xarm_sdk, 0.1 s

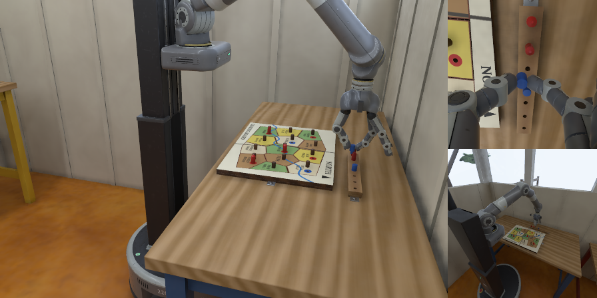R 670 -221 90, 1 0 -100, 100 -1 1, 10, tips 0 -18 175, 30 105 172, 0 15 178, -30 101 174. Base. Camera 586 -1352 517, -27 88 -39, 96 29 1
arm.set_servo_cartesian([670.5, -220.6, 90.1, 179.7, -0.3, 89.2])
arm.set_gripper_position(57)
arm.move_thumb(0.0, -18.5, 175.5)
arm.move_index(30.3, 105.4, 172.0)
arm.move_middle(0.0, 15.1, 178.0)
arm.move_ring(-30.3, 100.8, 174.1)
base.move(0.0, 0.0, 0.0)

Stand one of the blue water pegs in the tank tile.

arm.set_servo_cartesian([635.0, -200.1, 103.9, 179.6, -0.1, 89.0])
arm.set_gripper_position(0)
arm.move_thumb(0.0, -7.5, 171.4)
arm.move_index(30.3, 108.9, 170.0)
arm.move_middle(0.0, -2.6, 170.8)
arm.move_ring(-30.3, 100.3, 174.3)
